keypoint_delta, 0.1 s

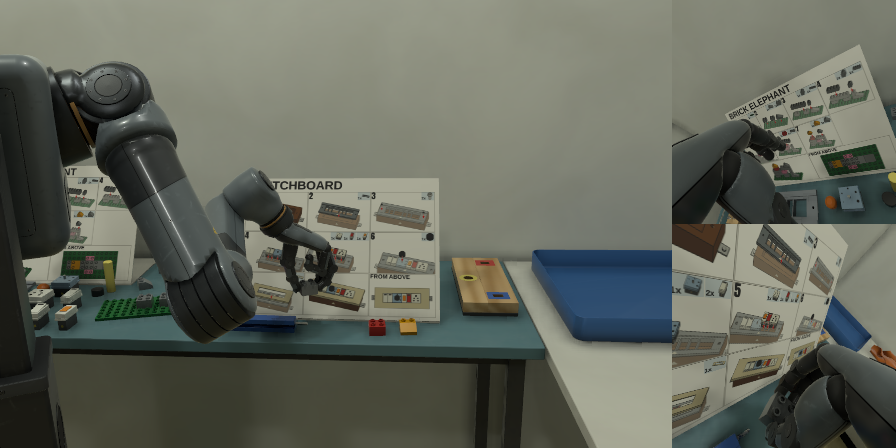R -65 427 1105, -1 100 0, 93 0 37, 27, tips 17 25 123, 25 69 125, 6 68 125, -14 43 56. L -654 242 1280, 0 100 0, 38 0 -92, 96, tips 17 13 122, 29 -106 123, 6 -107 125, -18 -107 121. Base. Camera 1286, -1 27 96, 100 3 0

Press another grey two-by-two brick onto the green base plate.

R436501516516500500484500497t502518495i499491498m500492497r500500500 L500500500 B500500500
